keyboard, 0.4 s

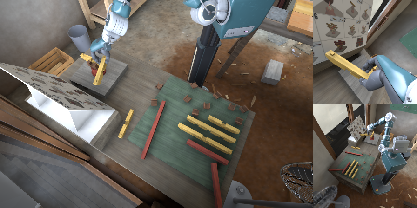R -262 626 570, 0 100 -5, -99 0 11, 15, tips 15 32 124, 24 63 125, 6 62 125, -10 43 56, -22 42 51. Base. Camera 1707, 0 88 47, 100 0 0

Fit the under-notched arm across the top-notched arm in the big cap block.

> a38 r13 w68 e10 x15
